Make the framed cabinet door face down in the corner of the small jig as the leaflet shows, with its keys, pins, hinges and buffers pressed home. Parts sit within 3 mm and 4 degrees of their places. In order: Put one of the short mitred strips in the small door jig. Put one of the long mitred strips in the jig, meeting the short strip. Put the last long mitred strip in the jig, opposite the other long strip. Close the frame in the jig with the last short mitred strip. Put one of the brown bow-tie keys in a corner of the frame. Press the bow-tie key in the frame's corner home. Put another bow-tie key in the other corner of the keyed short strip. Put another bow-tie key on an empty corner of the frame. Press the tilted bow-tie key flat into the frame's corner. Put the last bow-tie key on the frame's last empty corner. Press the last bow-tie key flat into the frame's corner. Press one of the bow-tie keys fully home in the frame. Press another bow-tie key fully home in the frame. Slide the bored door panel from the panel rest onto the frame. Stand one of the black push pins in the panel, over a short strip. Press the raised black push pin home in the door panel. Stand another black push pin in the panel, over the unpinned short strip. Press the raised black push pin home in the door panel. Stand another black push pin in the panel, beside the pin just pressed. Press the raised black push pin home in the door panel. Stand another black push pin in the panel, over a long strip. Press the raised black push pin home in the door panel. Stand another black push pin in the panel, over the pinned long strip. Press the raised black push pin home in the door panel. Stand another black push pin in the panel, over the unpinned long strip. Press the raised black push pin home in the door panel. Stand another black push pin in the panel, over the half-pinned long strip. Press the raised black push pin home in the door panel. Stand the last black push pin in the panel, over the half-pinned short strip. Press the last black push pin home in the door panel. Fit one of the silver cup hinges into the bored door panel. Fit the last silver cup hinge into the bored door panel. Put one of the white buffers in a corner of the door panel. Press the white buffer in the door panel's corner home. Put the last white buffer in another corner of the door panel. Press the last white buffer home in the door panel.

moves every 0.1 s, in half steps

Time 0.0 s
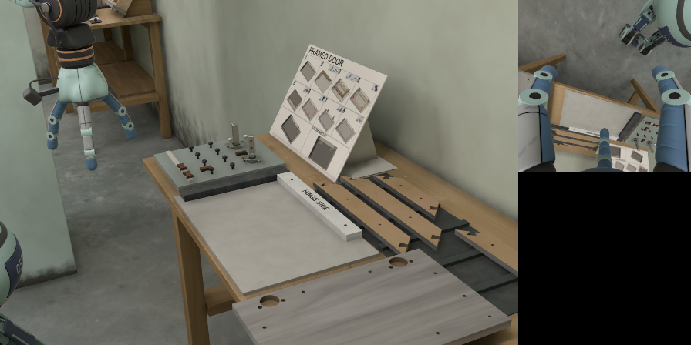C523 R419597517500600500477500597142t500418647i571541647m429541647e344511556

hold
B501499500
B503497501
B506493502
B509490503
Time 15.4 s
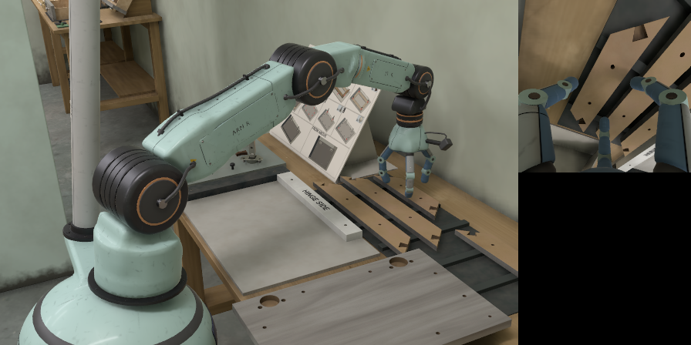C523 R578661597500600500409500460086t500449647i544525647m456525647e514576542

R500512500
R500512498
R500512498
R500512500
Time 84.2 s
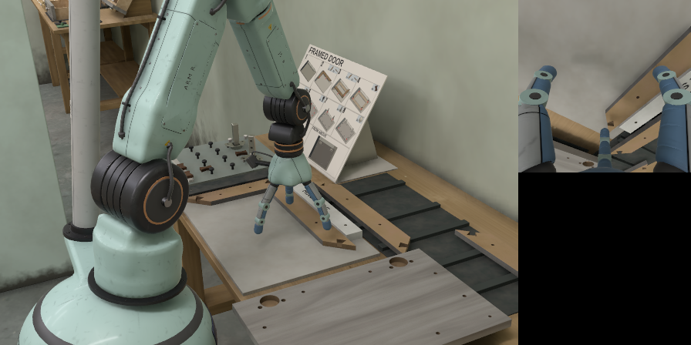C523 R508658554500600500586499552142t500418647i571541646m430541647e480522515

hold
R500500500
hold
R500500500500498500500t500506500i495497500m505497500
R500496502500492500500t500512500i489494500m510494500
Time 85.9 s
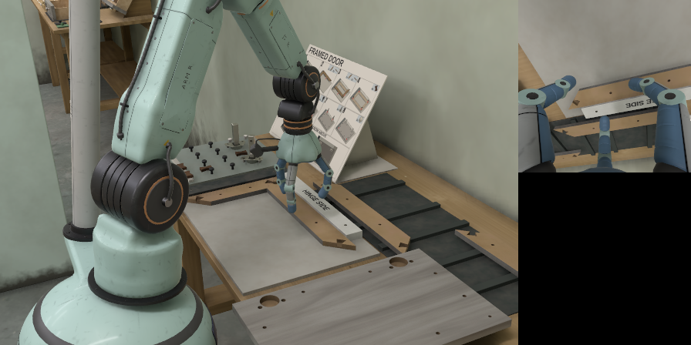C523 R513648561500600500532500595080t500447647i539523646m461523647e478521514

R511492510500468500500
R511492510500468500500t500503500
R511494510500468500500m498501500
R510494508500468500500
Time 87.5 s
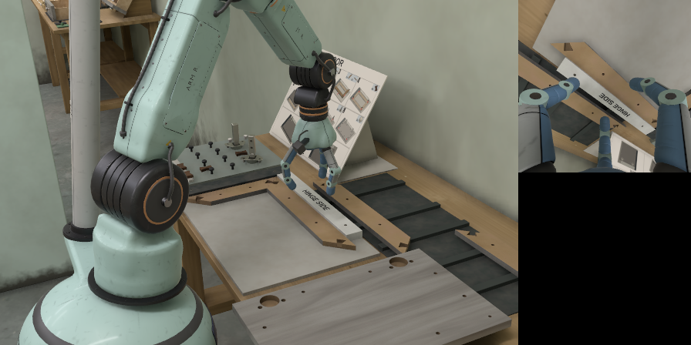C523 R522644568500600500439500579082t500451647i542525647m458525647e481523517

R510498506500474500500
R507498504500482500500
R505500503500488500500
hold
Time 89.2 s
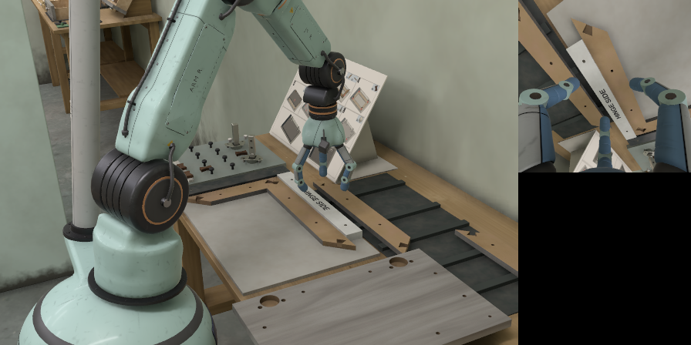C523 R527644570500600500415500553082t500451647i542525647m458525647e484526519

R520508505502466500500
R522510505502468500500
R524512504500468500500
R522514507500468500500
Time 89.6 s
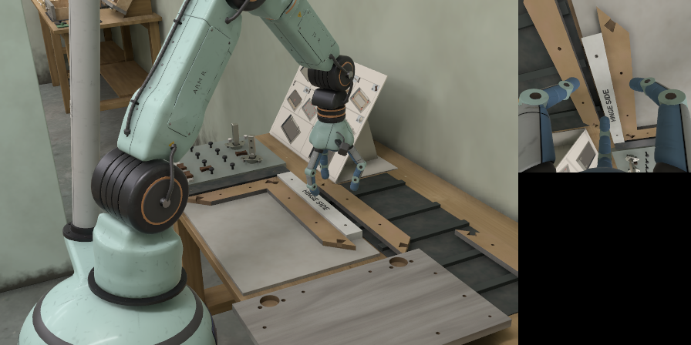C523 R531647571499600500405499530082t500451647i542525647m458525647e487528521

R520514507500468500500
R522516505500468498500
R522516505500468498500
R524516504500468500500
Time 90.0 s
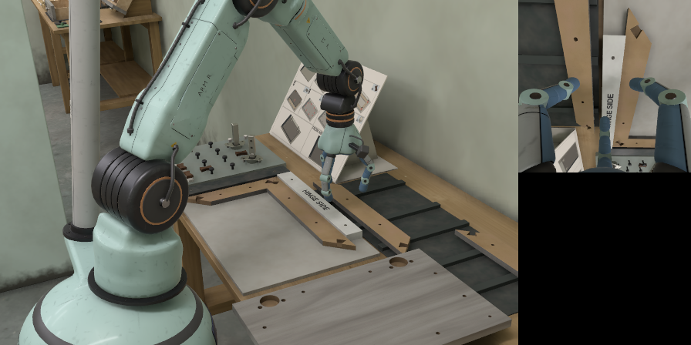C523 R536650572500600500400500509082t500451647i542525647m458525647e491532524

R524518504500468500500
R524522504500468500500
R522528505502468500500
R522532505502470500500
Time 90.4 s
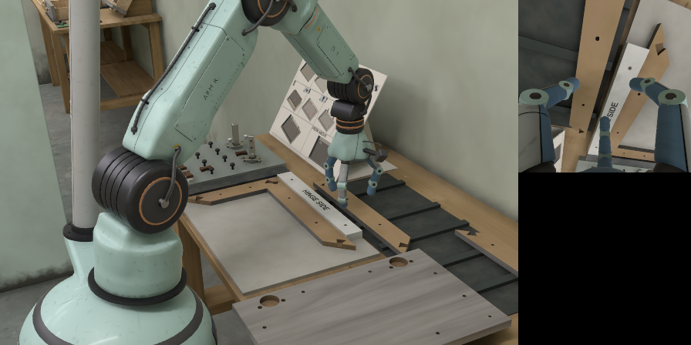C523 R541655573499600500402499481082t500451647i542525647m458525647e495536526

R522532505500472500500
R520530505500476500500
R515522502500482498500
R511514501500488498500
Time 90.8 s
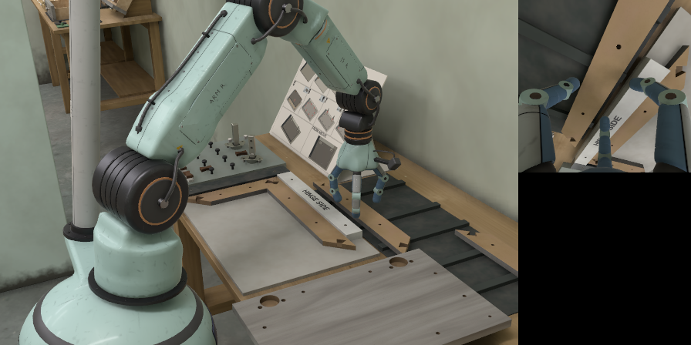C523 R546661574500600500407499463082t500451647i542525647m458525647e499541529

R504508501500494500500
R500502500502498500500
R500500500
hold
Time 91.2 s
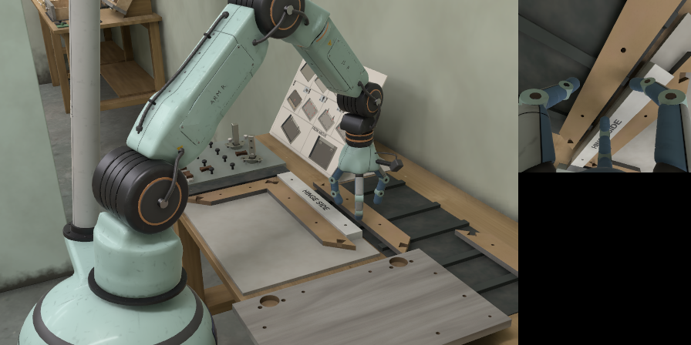C523 R546662574500600500408500461082t500451647i542525647m458525647e500541529

hold
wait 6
R500504500
R500506500
R500508500
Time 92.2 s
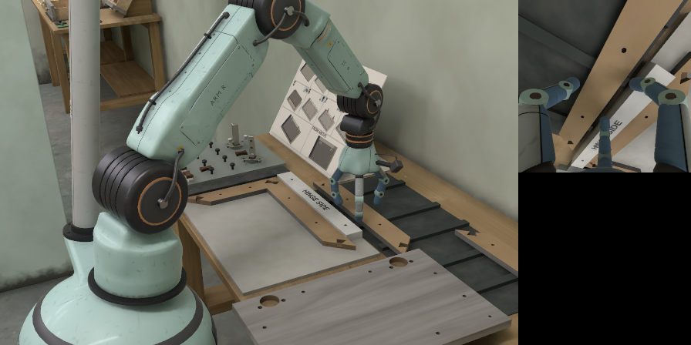C523 R546663574500600500408500461082t500451647i542525647m458525647e500542529

R500510500
R500510498
R500510498
R500510500
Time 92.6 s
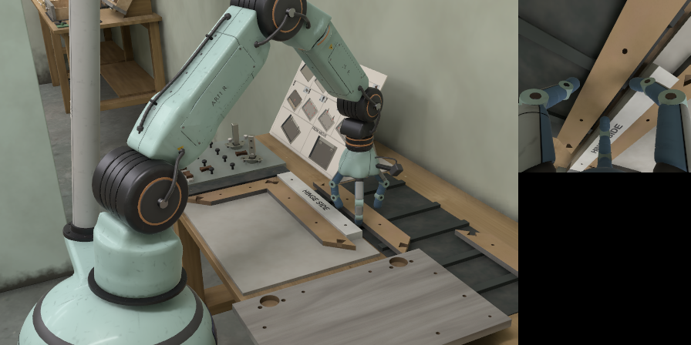C523 R546665574500600500408500461082t500451647i542525647m458525647e501543530

R500510500
R500508500
hold
R500502500
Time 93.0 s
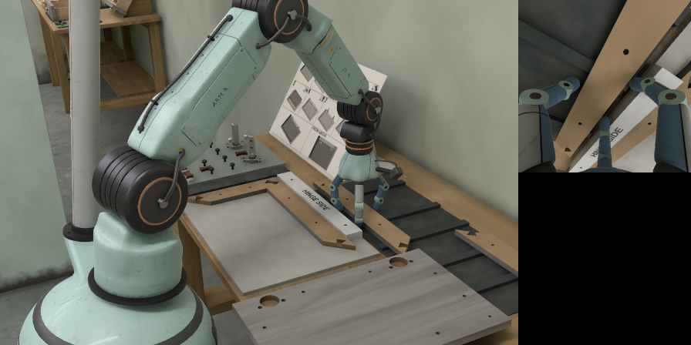C523 R546667574500600500408500461082t500451647i542525647m458525647e501544530

R498502500
hold
R500500500
hold
Rt500505500i496497500m504497500
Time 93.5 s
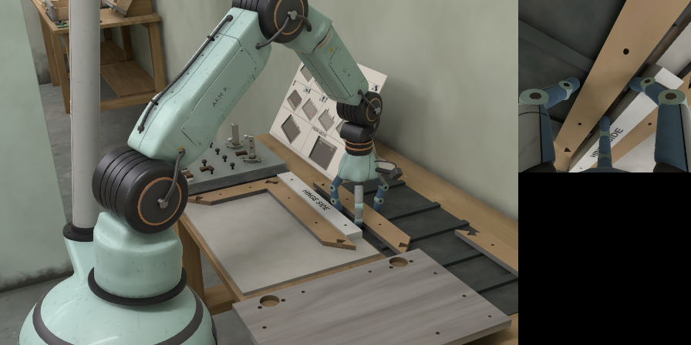C523 R546667574500600500408500461082t500451647i542525647m458525647e501544530

hold
Rt500505500i496497500m504497500
Rt500505500i500500499m505497500
Rt500505500i501501500
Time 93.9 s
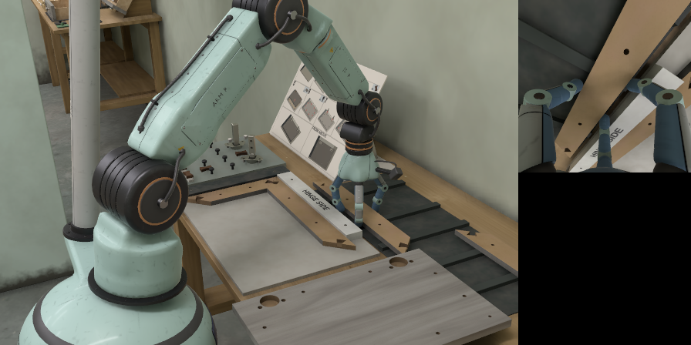C523 R546667574500600500408500461072t500457647i539522646m463522647e501544530

Rt500499500m505497500
Rt500499500m505497500
Rt500502499i498499500m502498499
Rt500509498i492495499m505496498
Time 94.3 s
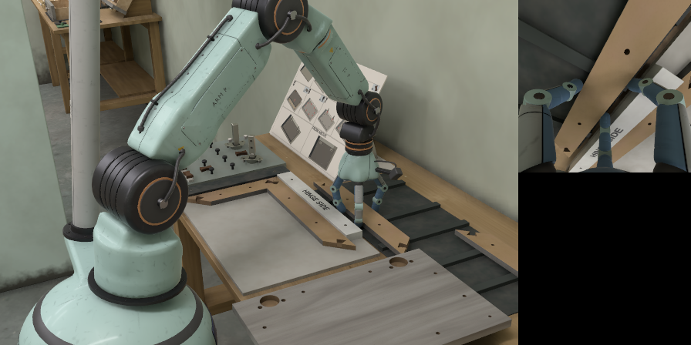C523 R546667574500600500408500461071t500456647i540523647m466520647e501544530

Rt500513498i487492498m509493497
Rt500514497i487492497m512491496
Ri491493498m510491497
Rt500515497i494491498m508490497
Rt500514497i497491498m505489498
hold
Ri498490498m504488498
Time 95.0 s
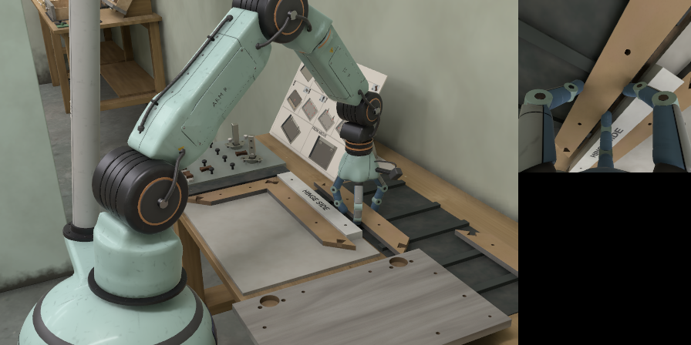C523 R546667574500600500408500461059t500458646i530520645m472519645e501544530

hold
hold
R500494500i498490499m503488498
R500490500
R500482500i499490499m502488498
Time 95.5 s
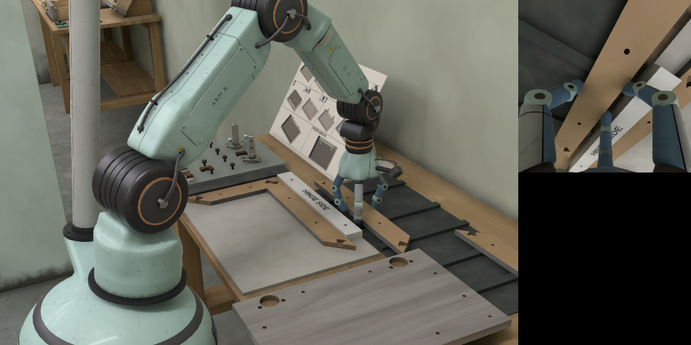C523 R546666574500600500408500461059t500457647i530519646m472519646e501543530

R500476500
R500476500
R500482500
R500486500i500490498m501488498
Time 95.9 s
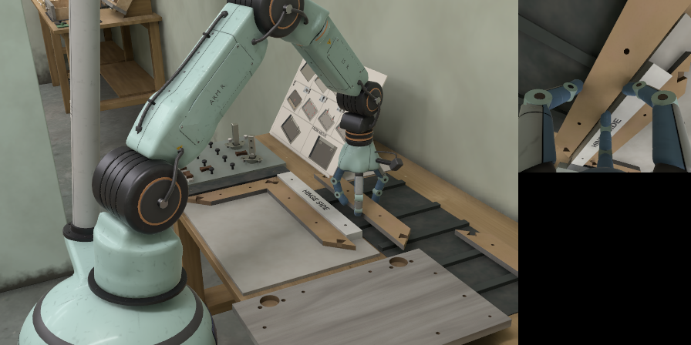C523 R546661574500600500408500461059t500457647i531519646m472518646e499541529

R500490500
hold
hold
hold
R485496498
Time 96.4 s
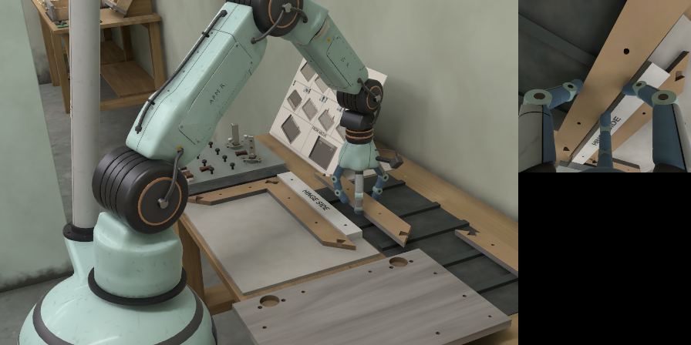C523 R546660574500600500408500461059t500457647i531518645m472518646e499540528

R466492494
R448486490
R437486487
R433488488
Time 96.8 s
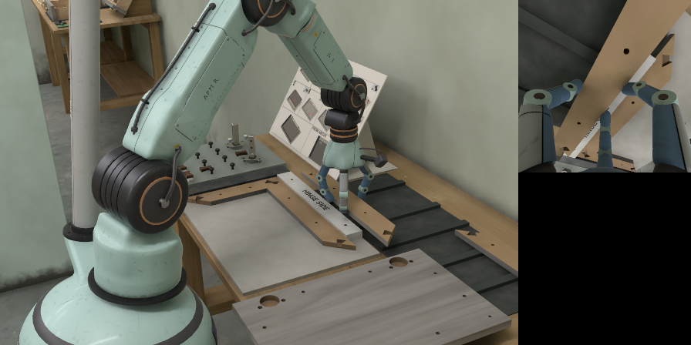C523 R538658572500600500408500461059t500457647i531518645m472518646e493535526

R431490489
R431494489
R429498487
R429500487
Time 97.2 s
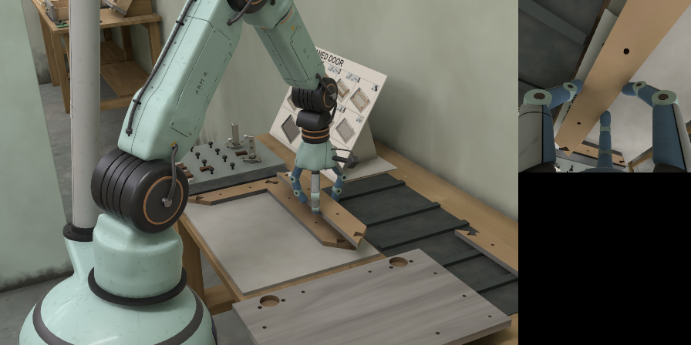C523 R521657569500600500408500461059t500457647i531518645m472518646e486529524

R429500489
R430500491
R432500490
R431500489
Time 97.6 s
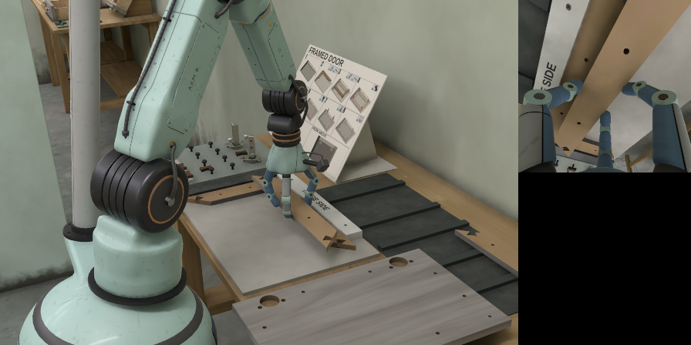C523 R505657567501600500408501461059t500457647i531518645m472518646e479525522

R431500489
R432500490
R429502489
R429504489
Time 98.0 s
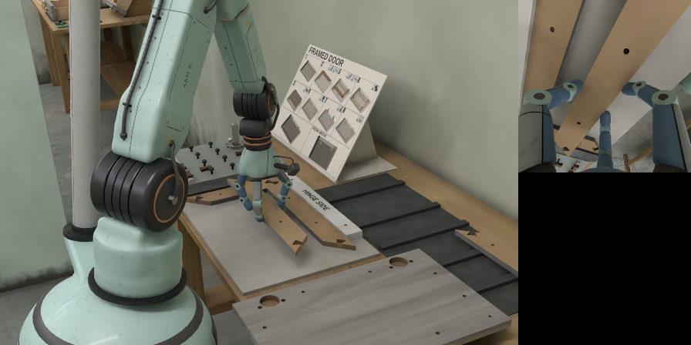C523 R490658565500600500408501461059t500457647i531518645m472518646e473522520

R429506489
R431510489
R433512486
R439516487
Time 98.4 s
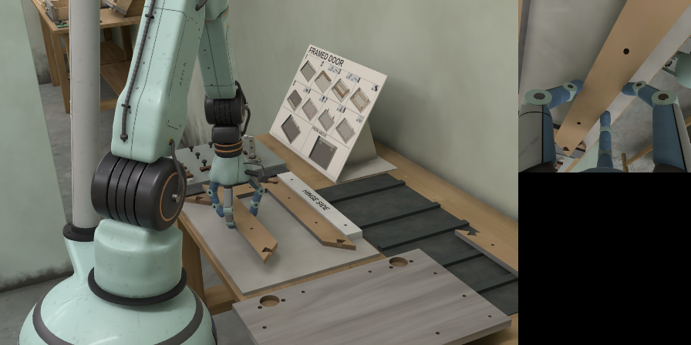C523 R475660562500600500408500461059t500457647i531518645m472518646e468520521

R448516490
R463514491
R474510494
R486504495
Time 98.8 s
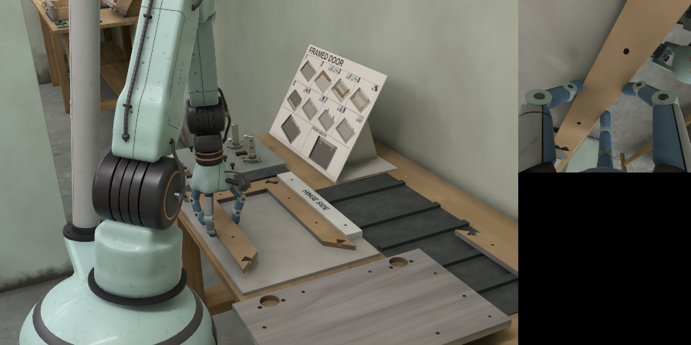C523 R466663560500600500408500461059t500457647i531518645m472518646e466521524

R496500499t500517496i501491499m502489498
hold
hold
hold
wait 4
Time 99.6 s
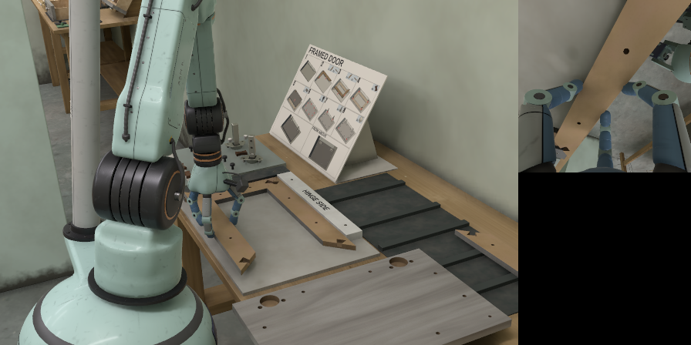C523 R465663560500600500408500461059t500457647i531518645m472518646e466521524

R502506500500498500500
R502512500
R502516501
R502514501500498500500
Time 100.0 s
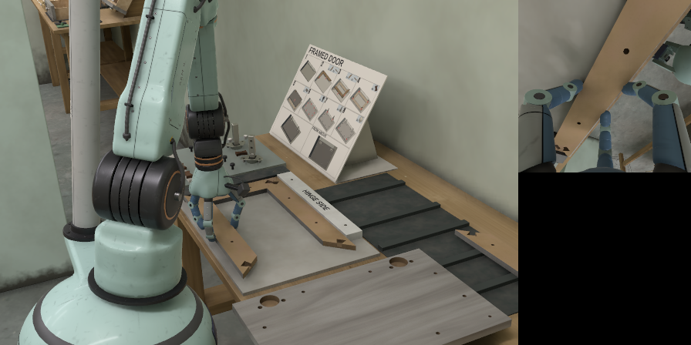C523 R465666560500600500408500460059t500457647i531518645m472518646e467522526

hold
hold
R500500500
hold
hold
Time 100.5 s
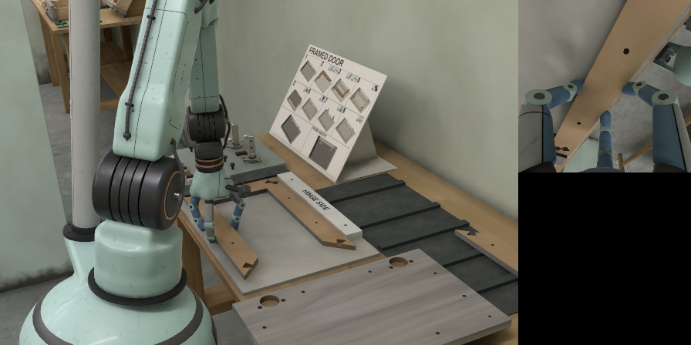C523 R466666560500600500409500459059t500457647i531518645m472518646e467523527

hold
R500500498
R500502500
R502504500
R502504500
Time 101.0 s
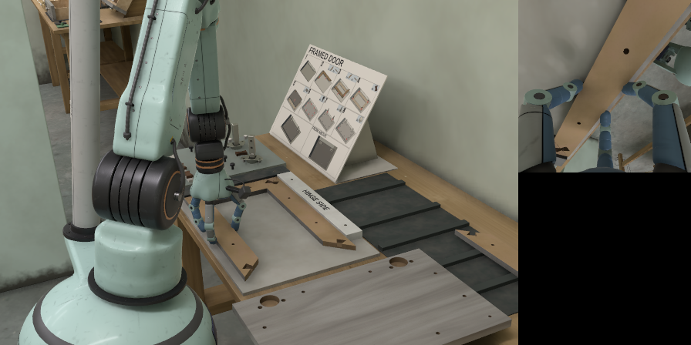C523 R466667560500600500409500459059t500457647i531518645m472518646e467523528

R500504500
hold
R500502502
R500502500
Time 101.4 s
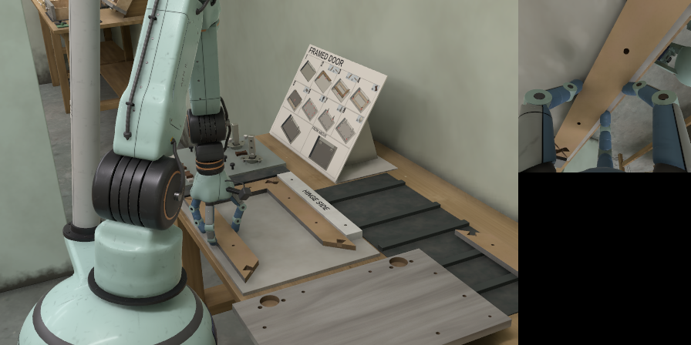C523 R466668560500600500409500459059t500457647i531519645m472518646e467524529

R500504500
R500500500
R500498500
hold
hold
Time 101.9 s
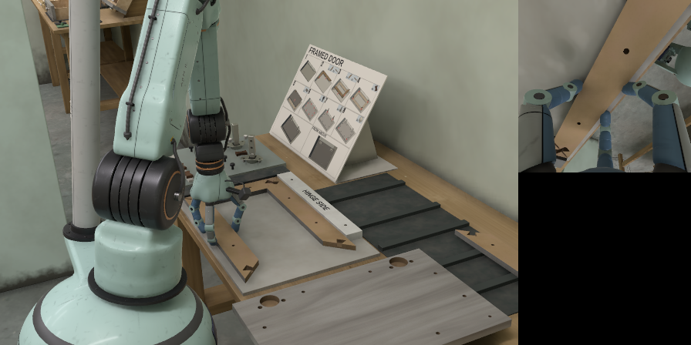C523 R466668560500600500409500459059t500457647i531518645m472518645e467524529

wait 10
R500500502
hold
R499500502
hold
R500500502500502500500
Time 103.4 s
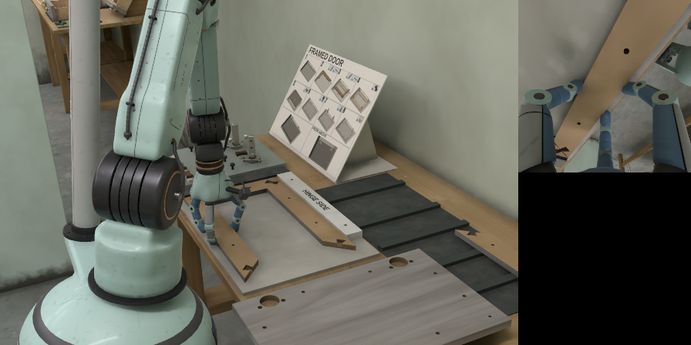C523 R466668561500600500409500459059t500457647i531518645m472518645e467524529

hold
hold
R498500500
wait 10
R500502502
hold
R499502502
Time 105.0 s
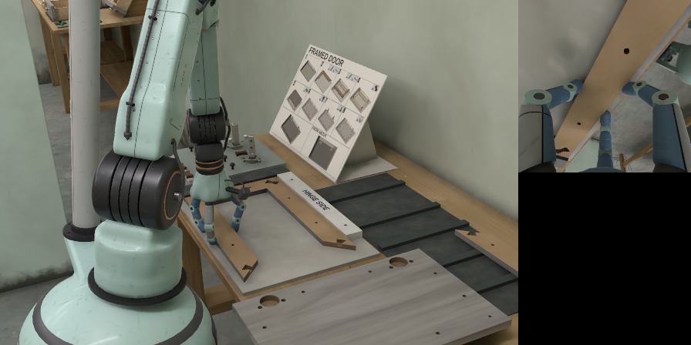C523 R466668561500600500408500460059t500457647i531518645m472518645e467524529

hold
R500502502
hold
hold
R500500500
hold
hold
hold
R500500500
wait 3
Rt500516497i498493500m502492499
Rt500508499i500496500m501496500
Rt500499500i501500500m499500500
Rt500497500i502501500m498501500
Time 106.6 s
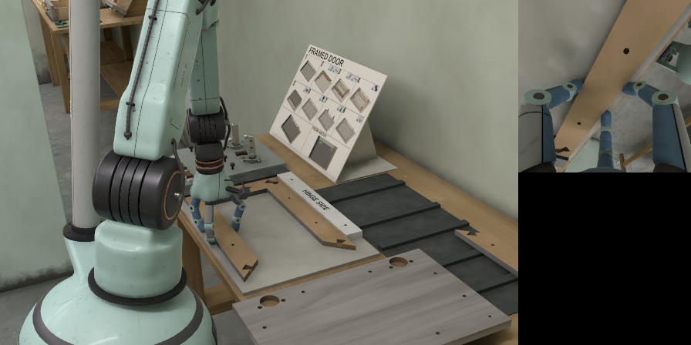C523 R466668561500600500408500460061t500455647i531519646m472519646e467524529

Rt500496500i504502500m496501500
Rt500491500i511505500m486506500
Rt500493500i512505500m485507500
Rt500499500i508504501m489505501
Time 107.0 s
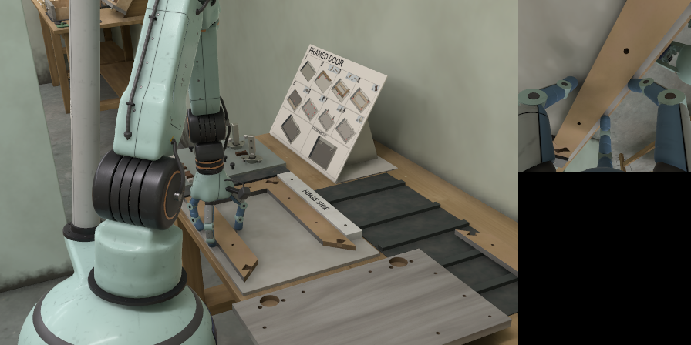C523 R466668561500600500408500460083t500447647i542524646m459525646e467524529

hold
Rm499500500
hold
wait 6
R498488500
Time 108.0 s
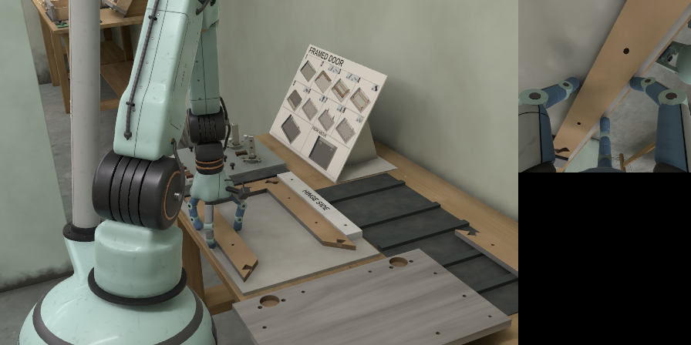C523 R466668561500600500408500460084t500450647i543525647m457525646e467524529

R498474500500502500500i501501500
R500462500500510500500
R504458499500518500500
R513458495500524500500i500499500
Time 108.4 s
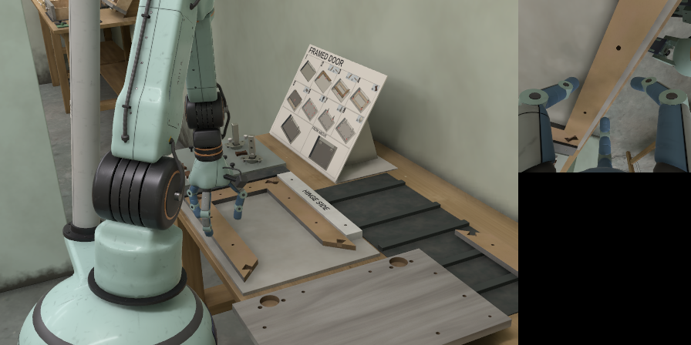C523 R466660561500600500406500467085t500450647i544526647m457525646e465520522

R520460491498528500500
R528462489498530500500
R534466487500532500500i499500500
R537470484500532500500
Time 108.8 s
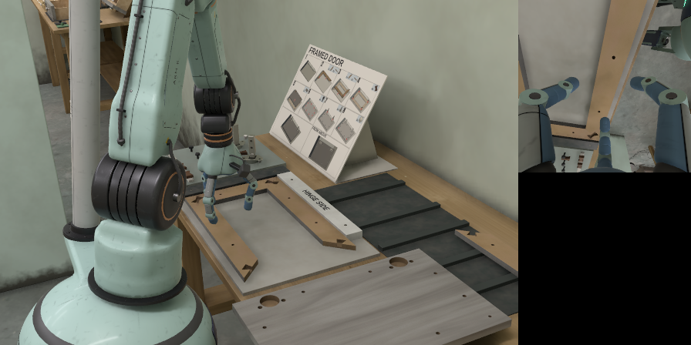C523 R472652559500600500401500489085t500450647i544525647m457525646e465516512

R537472484500532500500
R536474487500530500500
R533476485498530500500
R533474485498532499500
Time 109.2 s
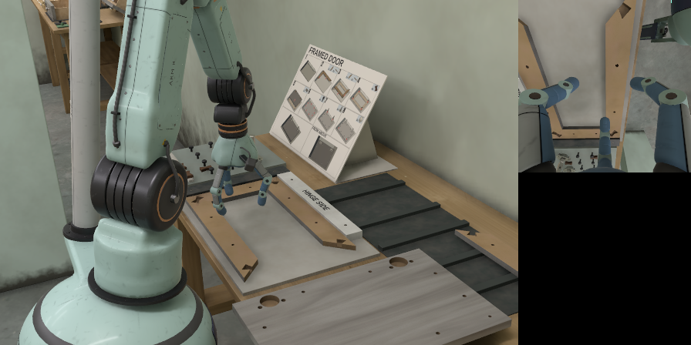C523 R480646555499600500401499516084t500450647i543525647m457525646e465514505

R531474486500532498500
R531476486500530500500
R531476486500530500500
R531478486500532498500
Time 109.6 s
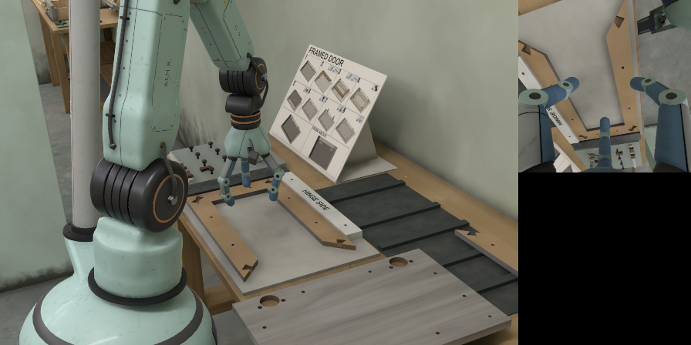C523 R487640552499600501408499539084t500450647i543525647m457525646e463513499

R532482488498530499500
R532482488498530500500
R532482488500530500500
R534480487500532500500
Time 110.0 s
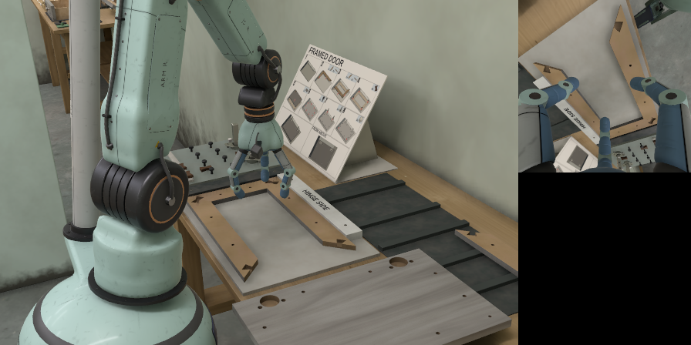C523 R494636549499600500419499559084t500450647i543525647m457525646e462512496

R534482487500532500500
R534484489500532498500
R534486489500530498500
R530488488498526500500
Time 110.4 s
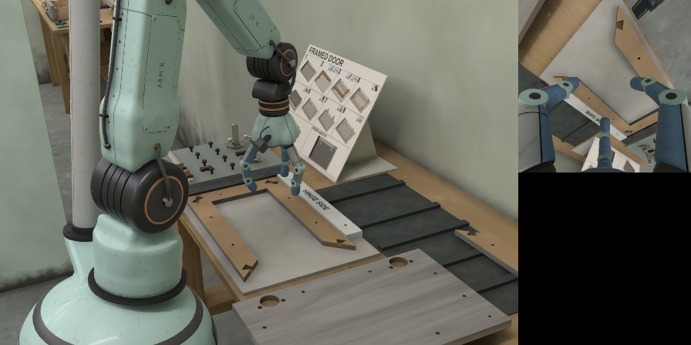C523 R502632546500600500435499576084t500450647i543525647m457525646e462512495

R524490490500524500500
R518494491500518500500
R513498495500512498500
R508500498
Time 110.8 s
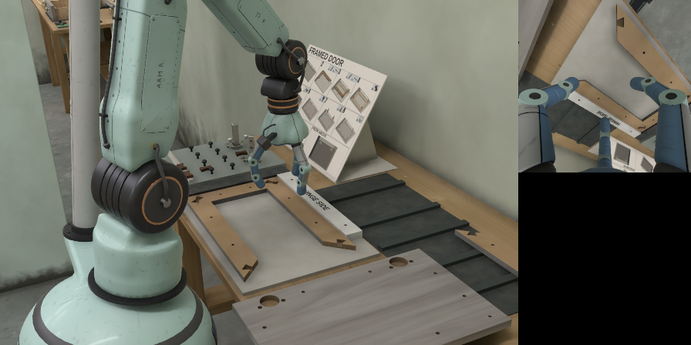C523 R506631545500600500445500584084t500450647i543525647m457525646e462512495

R504500499500502500500
hold
hold
hold
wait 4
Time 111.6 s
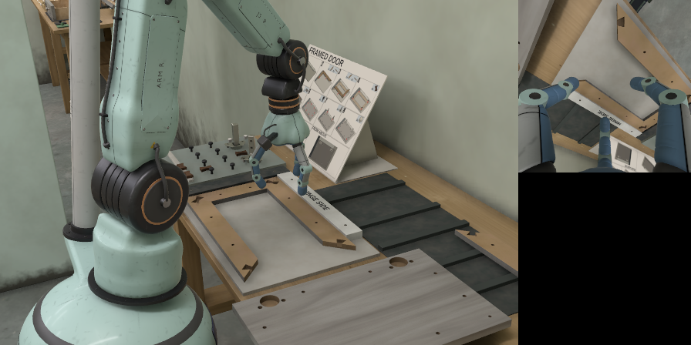C523 R506631545500600500445499584084t500450647i543525647m457525646e462512495

R513500495500506500500
R530500488500514500500
R549500481500524500500
R562502476500530500500
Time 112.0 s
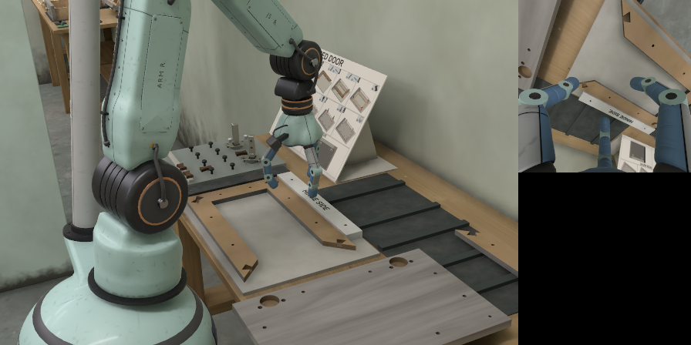C523 R514631542500600501457499590084t500450647i543525647m457525646e464513496

R568504475498532500500
R568504477498532499500
R569504479500532498500
R569506479500532498500
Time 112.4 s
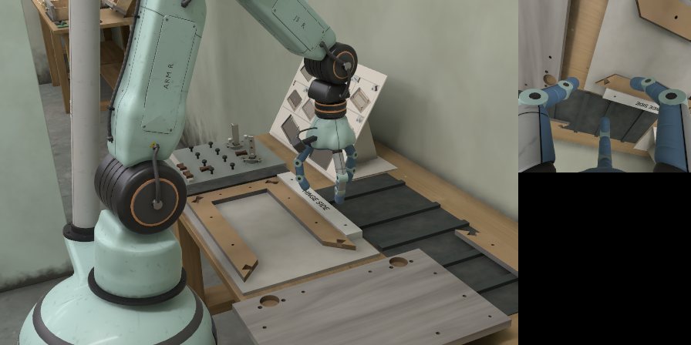C523 R529632537499600500480499598084t500450647i543525647m457525646e471515499

R569506480500530498500
R569508480500530498500
R567510481500532500500
R565512481500532500500
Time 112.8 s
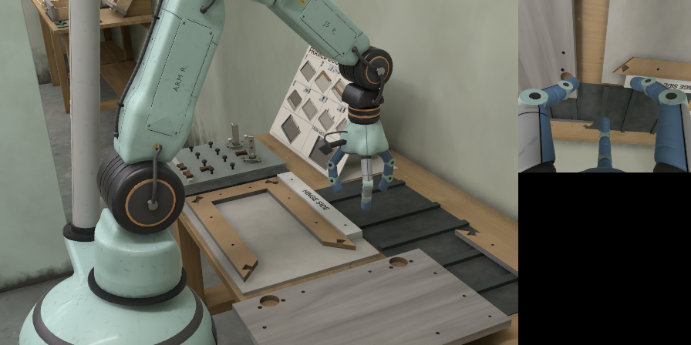C523 R544634533499600501504500600084t500450647i543525647m457525646e481519502

R566512483500532498500
R567512487500532498500
R567512489500532498500
R569512487500532498500
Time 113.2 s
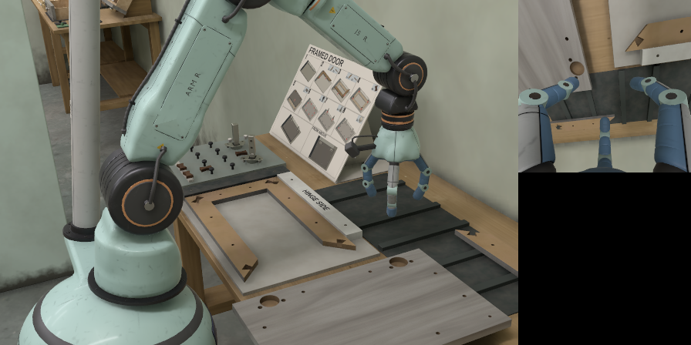C523 R557636530499600500525500597084t500450647i543525647m457525646e491524504

R567512489500532498500
R567514489500532498500
R566518492500530498500
R566522492500530500500
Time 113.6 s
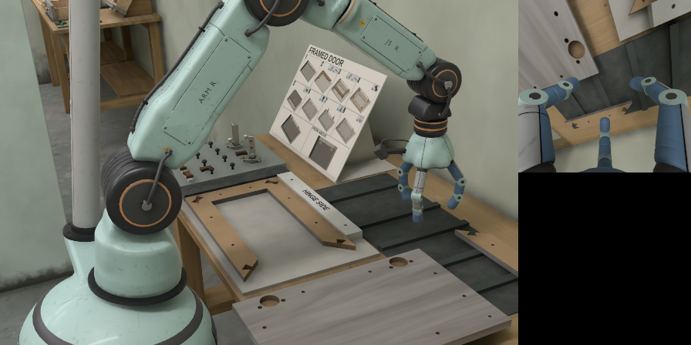C523 R574640527500600500550500586084t500450647i543525647m457525646e502531505

R566524492500530500500
R568526491500530498500
R568530493500530498500
R566532494501530498500
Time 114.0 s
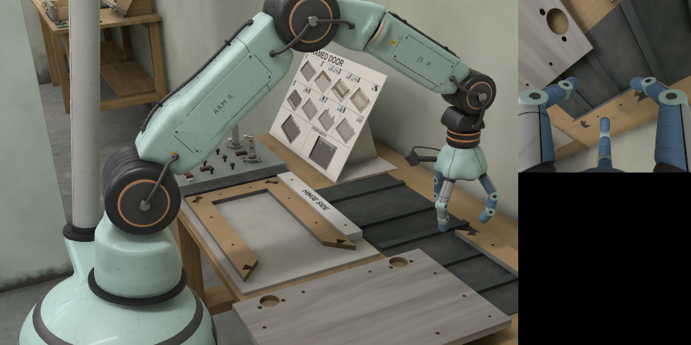C523 R588646526499600500569501573084t500450647i543525647m457525646e513542506

R566532494501530498500
R568532493500530498500
R569538495500530498500
R567542495500530498500
